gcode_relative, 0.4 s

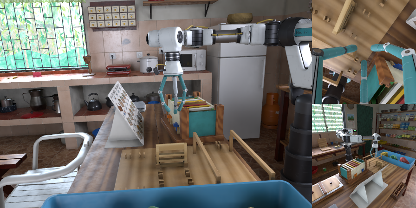R 600 -164 217, -1 2 -100, -32 -95 -1, 35, tips 0 -24 200, 21 12 200, -21 12 200. Base. Camera 1018 672 496, -36 -90 -26, -92 38 -4

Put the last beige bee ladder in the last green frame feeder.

G91 G1 X36.9 Y53.7 Z-43.4 A-0.6 B0.3 C-0.4 S35.3
